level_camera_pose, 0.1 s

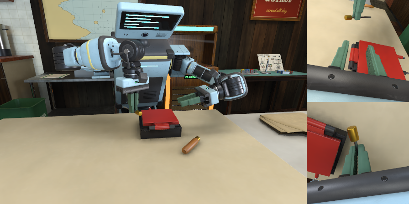R -74 229 601, -2 100 1, -74 -1 -67, 4. L 113 212 635, -96 26 -11, -12 0 99, 35. Base. Camera 373, 0 32 95, 100 0 0
R481557400498600501426499433004 L528553409404526489488500599035 B500500500

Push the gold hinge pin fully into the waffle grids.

R485557401497600500436498423000 L528553408404526489488500599035
